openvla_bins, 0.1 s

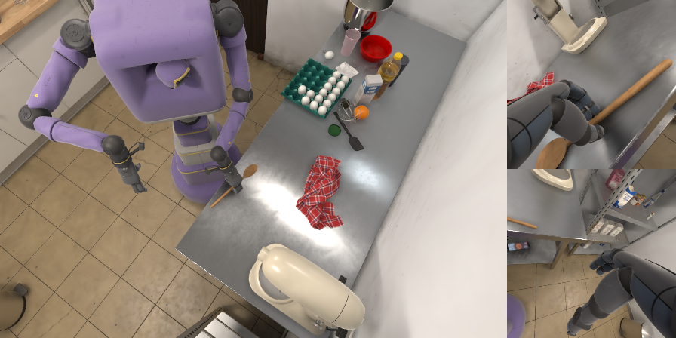R -452 35 1123, -6 14 99, 21 97 -13, 83, tips 17 -11 104, 26 92 107, 7 92 107. L -92 79 1313, -2 38 93, -71 -66 26, 19, tips 16 -21 106, 26 -55 107, 7 -55 107. Camera 2161, 1 -38 -92

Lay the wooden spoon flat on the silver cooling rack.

128 128 128 128 128 128 255 128 128 128 128 128 128 128 128 128 128 128 128 128 128 128 25 128 127 128 128 128 128 128 128 128
